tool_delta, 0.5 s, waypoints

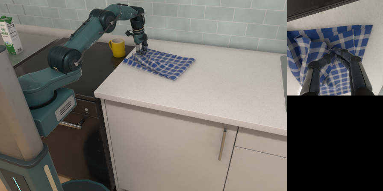R -32 613 1256, 10 99 13, 54 -17 82, 0, tips 0 -7 121, 10 5 122, -10 5 122. Camera 699, -2 58 81, 100 4 0

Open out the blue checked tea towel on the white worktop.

R500500500500500500530t500485501i500517501m500517501
